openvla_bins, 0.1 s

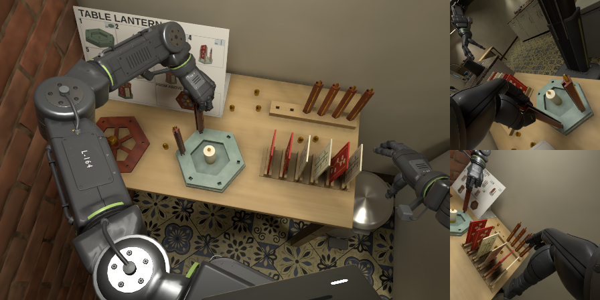R 339 47 785, -15 24 96, -13 -97 22, 81, tips 13 -10 103, 18 89 104, 3 90 105, -11 90 102, -24 88 86. L -67 -114 951, 0 35 94, -75 -62 23, 10, tips 13 -25 105, 20 -47 105, 6 -49 106, -8 -35 53, -18 -33 48. Base. Camera 1063, 0 -34 -94

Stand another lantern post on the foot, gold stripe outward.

128 128 128 128 128 128 255 128 128 128 128 128 128 128 128 128 128 128 128 128 128 128 128 129 128 128 128 129 0 128 128 128 128 128 128 128 128 128 128 128 128 128 128 128 128 128 128
